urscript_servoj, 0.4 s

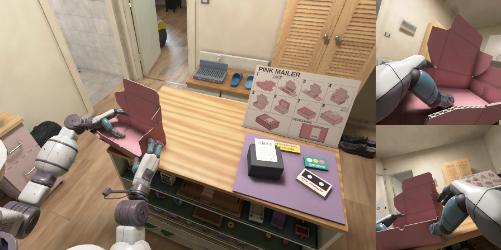R joints 12 0 -27 133 -32 -28 68, 581 50 975, 73 58 -36, 66 -46 60, 75, tips 22 10 153, 30 106 155, 6 105 155. L joints 40 24 7 91 99 -66 -16, 730 244 911, 2 -90 -44, -88 19 -44, 79, tips 42 -12 153, 30 -112 155, 6 -110 154. Torso joints 450. Base. Camera 126 -342 1649, 67 29 -68, 38 -93 -3
servoj([0.2042, 0.0049, -0.4695, 2.3231, -0.5665, -0.4922, 1.1806]) # right
rq_move(93) # right
set_thumb([0.022, 0.010, 0.153]) # right
set_index([0.030, 0.106, 0.155]) # right
set_middle([0.006, 0.105, 0.155]) # right
servoj([0.6992, 0.4186, 0.1280, 1.5831, 1.7200, -1.1585, -0.2808]) # left
rq_move(86) # left
set_thumb([0.042, -0.012, 0.153]) # left
set_index([0.030, -0.112, 0.155]) # left
set_middle([0.006, -0.110, 0.154]) # left
set_torso([0.450])
set_base([0.000, 0.000, 0.0000])

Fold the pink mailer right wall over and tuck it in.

servoj([0.4218, 0.2014, -0.5461, 2.3339, -0.2903, -0.7784, 1.1471]) # right
rq_move(96) # right
set_thumb([0.022, 0.011, 0.153]) # right
set_index([0.031, 0.104, 0.154]) # right
servoj([0.6971, 0.4072, 0.1312, 1.5654, 1.7236, -1.1604, -0.3332]) # left
rq_move(75) # left
set_thumb([0.021, -0.006, 0.153]) # left
set_index([0.030, -0.110, 0.155]) # left
set_base([0.000, 0.000, 0.0003])
